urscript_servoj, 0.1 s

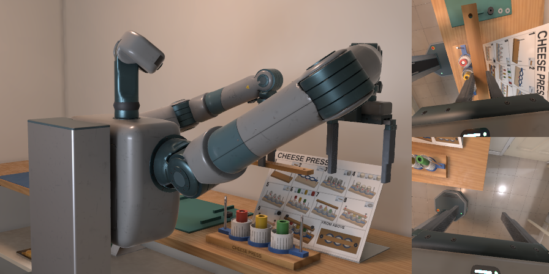R joints 17 119 4 120 -55 94 -152, 352 -483 330, 0 0 -100, 0 -100 0, 128. L joints 95 10 -69 88 -86 113 -12, 591 -12 261, 0 1 -100, 100 -2 0, 33. Torso joints 705. Base. Camera -814 -1181 592, 69 71 -14, 72 -70 1
servoj([0.2979, 2.0683, 0.0704, 2.0988, -0.9616, 1.6445, -2.6490]) # right
rq_move(0) # right
servoj([1.6605, 0.1826, -1.1972, 1.5278, -1.4992, 1.9661, -0.2165]) # left
rq_move(189) # left
set_torso([0.705])
set_base([0.000, 0.000, 0.0000])

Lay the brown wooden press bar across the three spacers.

servoj([1.6379, 0.0689, -1.2258, 1.5234, -1.5202, 1.9180, -0.1103]) # left
rq_move(214) # left
set_base([0.000, 0.000, 0.0002])
